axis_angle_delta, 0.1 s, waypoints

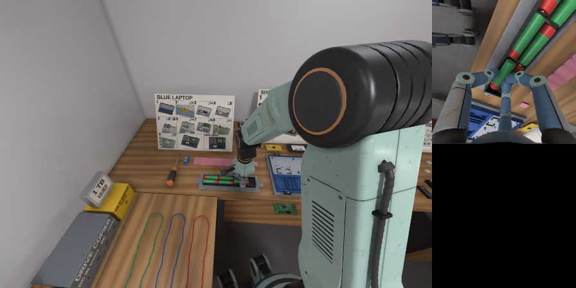R 371 -59 42, -1 -3 -100, 92 -40 0, 11, tips 0 -18 145, 6 10 141, -7 9 142. Base. Camera 53 181 637, 67 -25 -70, -35 -94 0

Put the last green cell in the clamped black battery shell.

position: 0.0 0.0 0.1; gripper: 4.5; thumb: 0.0 -1.0 0.1; index: 2.2 0.6 0.6; middle: -2.1 0.6 0.6
